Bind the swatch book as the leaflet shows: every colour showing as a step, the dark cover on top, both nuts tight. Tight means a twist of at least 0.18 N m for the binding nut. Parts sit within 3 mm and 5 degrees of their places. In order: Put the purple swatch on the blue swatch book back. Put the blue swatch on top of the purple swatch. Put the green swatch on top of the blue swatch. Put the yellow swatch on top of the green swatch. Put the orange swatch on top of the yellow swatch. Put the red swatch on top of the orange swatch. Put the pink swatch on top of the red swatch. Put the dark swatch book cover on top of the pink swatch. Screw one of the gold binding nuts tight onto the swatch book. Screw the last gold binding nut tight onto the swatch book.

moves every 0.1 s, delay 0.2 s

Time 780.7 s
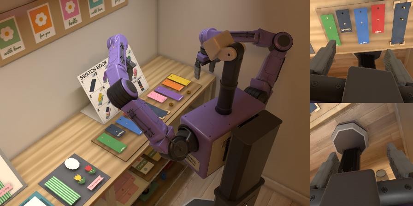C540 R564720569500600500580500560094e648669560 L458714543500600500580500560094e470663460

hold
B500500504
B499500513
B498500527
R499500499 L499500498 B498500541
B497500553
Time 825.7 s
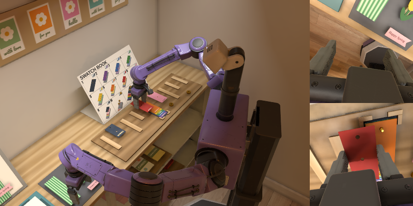C540 R480772572499600499559501581057e557690588 L426757419500600500529500596094e492682371

R508509510
hold
R501502501501501500500
hold
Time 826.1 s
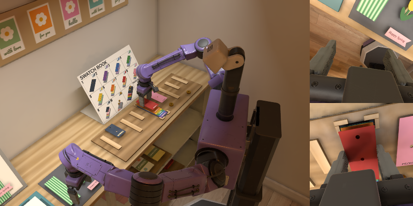C540 R486775578500600499559501581057e564693592 L426757419500600500529500596094e492682371

hold
R500499500500500500500
R500500499
R499500499
R499502499
R499503499
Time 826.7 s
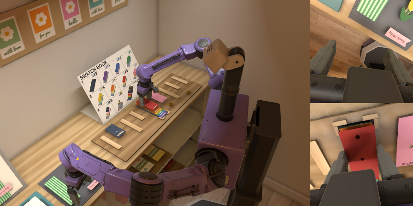C540 R486775578500600500559500580057e565693592 L426757419500600500529500596094e492682371

R500505499
R500506499
R500505500
R500503500
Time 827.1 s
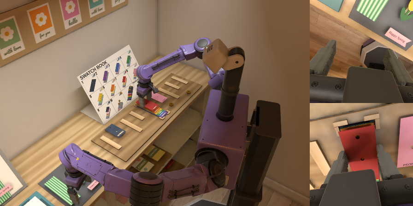C540 R486776578500600500559500581057e564693592 L426757419500600500529500596094e492682371

hold
hold
R500502499
R500504499500499500514
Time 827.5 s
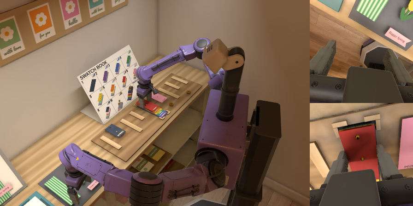C540 R486777578500600500559500581057e563693592 L426757419500600500529500596094e492682371

R500504499500499500509
R500502500
hold
R500498500
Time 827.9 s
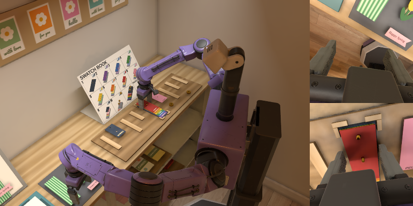C540 R486779578500600500559500581066e563694592 L426757419500600500529500596094e492682371

R500491501
R501483502
R506479509e515500504
R514480518500500500503
R524486531
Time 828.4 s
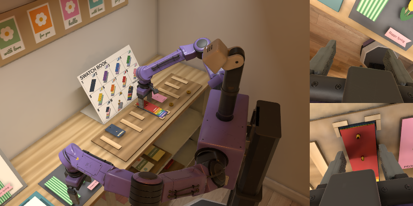C540 R486776578500600500559500581066e564693592 L426757419500600500529500596094e492682371

R531494540500501500495
R534501544
R532507541
R524513530500500499500
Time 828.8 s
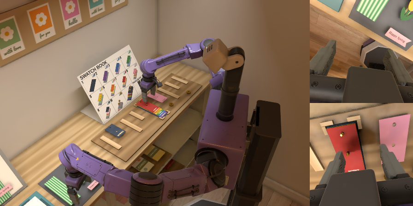C540 R492771586499600500559501581065e574696594 L426757419500600500529500596094e492682371

R515516519
R507513509
hold
hold
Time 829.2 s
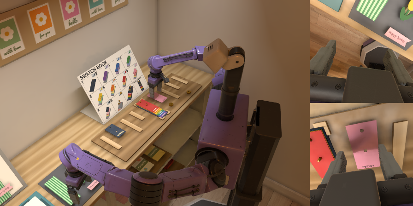C540 R501773597499600499559501581064e584703596 L426757419500600500529500596094e492682371

R501500500
hold
hold
R500505500
R500510500
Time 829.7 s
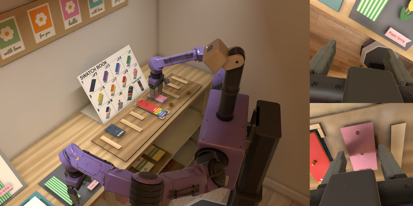C540 R502776599500600500559500581064e584704597 L426757419500600500529500596094e492682371

R500513500e498506501
R500513501e498506501
R500509500e499505501
Re500501500 Le500503498
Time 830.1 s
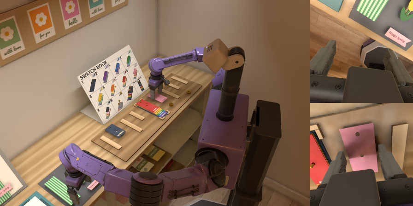C540 R502778599500600500559500581064e584704597 L426757419500600500529500596094e492682371

hold
R500500500500500501460
R500500500500500500460
R500500500500500500460
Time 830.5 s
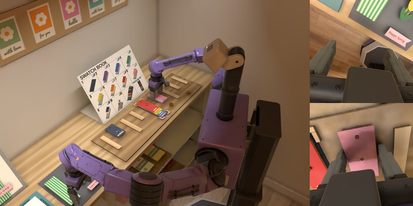C540 R502781599500600500559500581064e583705597 L426757419500600500529500596094e492683371

R500500500500500500490
R500499500500500500490
R500491500500500500490
R500483499
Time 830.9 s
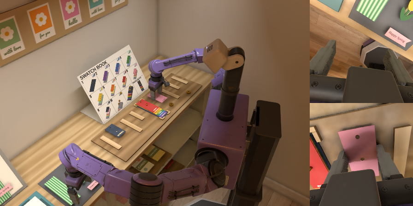C540 R502780599500600500559500581057e583705597 L426757419500600500529500596094e492683371

R495476493
R489476484
R478482472
R470491461
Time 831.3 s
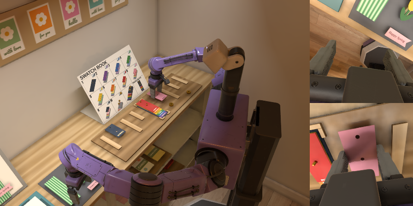C540 R501775598499600500559501581057e584705597 L426757419500600500529500596094e492683371

R466498456
R467503458e459481489
R475508468
R484511479
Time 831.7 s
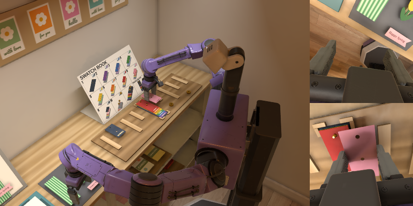C540 R492772585500600500559499581057e574696594 L426757419500600500529500596094e492683371

R492509489
hold
hold
hold
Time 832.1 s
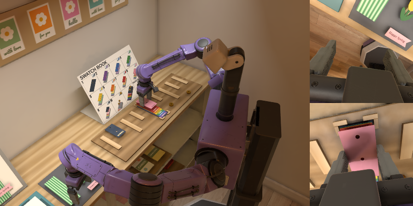C540 R486775578500600500559500581057e564693592 L426757419500600500529500596094e492683371

hold
R501501500
R501502500
R501503500
R501505500
R500507500
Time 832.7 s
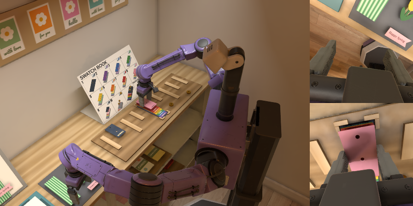C540 R486775578500600500559500581057e564693592 L426757419500600500529500596094e492683371

R500508500
hold
hold
hold
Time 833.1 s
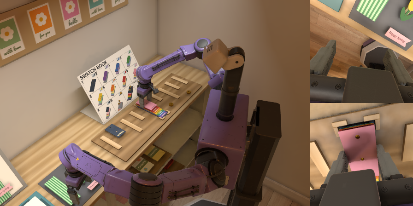C540 R486777578500600500559500581057e564694592 L426757419500600500529500596094e492683371

R500500500
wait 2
R500500500500500500514
R500500500500500500509
hold
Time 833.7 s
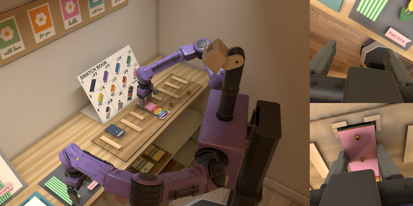C540 R486778578500600500559500581057e564694592 L426757419500600500529500596094e492683371

hold
R500494500
R501485500
R496479493
R487480480
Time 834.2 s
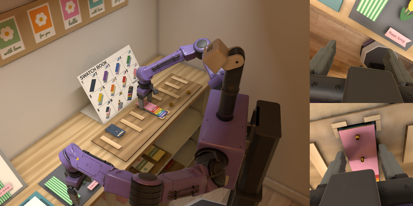C540 R486778578500600500559500581066e564694592 L426757419500600500529500596094e492683371

R476486466500500500503e471487485
R467493455500500500503e460488480
R462498450500500500503e453491475
R460500448500500500495e451493471
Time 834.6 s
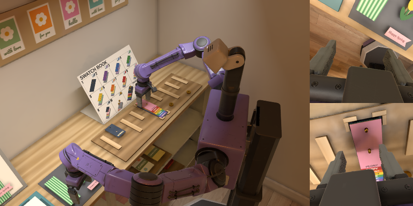C540 R483771573499600500559500581066e560690589 L426756419500600500529500596094e492683371

R460501448e452496468
R461501448e454499466
R461501447e456502464
R460501447e458505461
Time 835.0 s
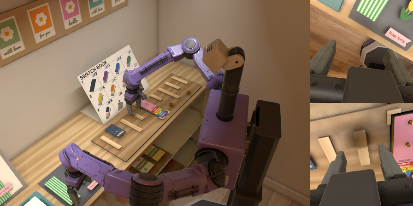C540 R471771559500600500559500581064e544687580 L426757419500600500529500596094e492683371

R461502448e460508459
R462503450e463511458
R468507458
R477513470
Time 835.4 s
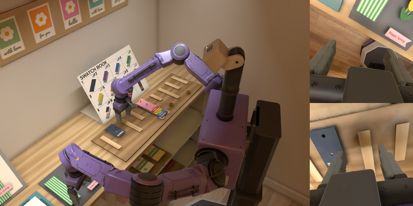C540 R457771541500600500559500581064e529688567 L426757419500600500529500596094e492683371

R487514484
R494509494
hold
hold
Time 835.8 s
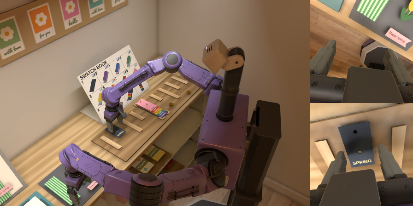C540 R447775527500600500559500581064e520693557 L426757419500600500529500596094e492683371

R500500500
hold
R500501500
R500506500
R500510500
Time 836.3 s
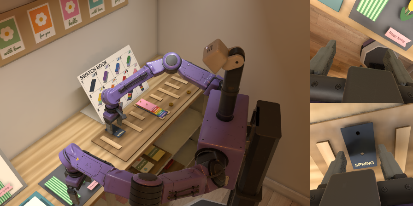C540 R446776527500600500559500581064e520693556 L426757419500600500529500596094e492683371

R501514500
R501513500
R501509500
hold
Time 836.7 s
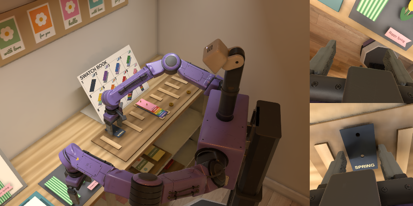C540 R446778527500600500559500581064e519694556 L426757419500600500529500596094e492683371

hold
R500500500500500500460
R500500500500500500460
R500500500500500500460
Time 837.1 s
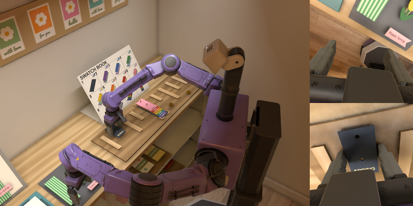C540 R447781527500600500559500581064e519695556 L426757419500600500529500596094e492683371

R500500500500500500490
R500498500500500500490
R500490500500500500490
R502480502e505492505
R507475510
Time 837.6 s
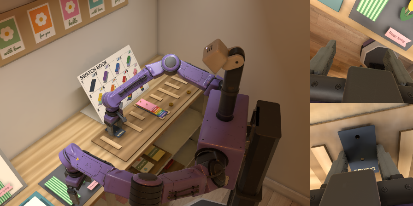C540 R447781527500600500559500581057e519695556 L426757419500600500529500596094e492683371

R515476521
R525484535
R533492546e533488539
R538498553e538492543
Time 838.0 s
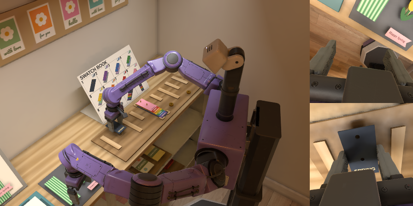C540 R448774529499600500559500581057e522691559 L426757419500600500529500596094e492683371

R540499554e541496542
R542499554e544498540
R543500554
R543500555
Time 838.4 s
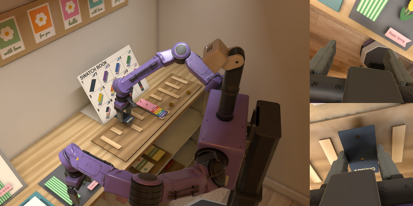C540 R458772543499600500559501581057e534688573 L426757419500600500529500596094e492683371

R542501555
R540502552e548511528
R537504547
R529508536
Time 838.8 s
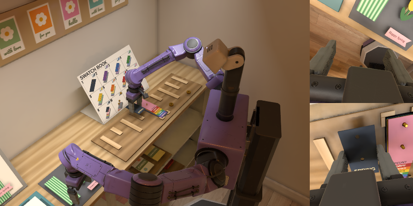C540 R474771564499600500559501581057e551688585 L426757419500600500529500596094e492683371

R521511525
R511510514
R505506506
hold
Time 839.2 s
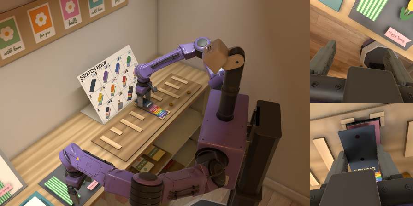C540 R485773577499600500559501581057e564692591 L426757419500600500529500596094e492683371

hold
hold
R500501499
hold
R500503499
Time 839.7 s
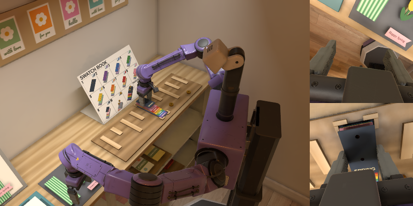C540 R486775578500600500559500581057e565693592 L426757419500600500529500596094e492683371

R500504499
R500506499
R500506499
R500505500
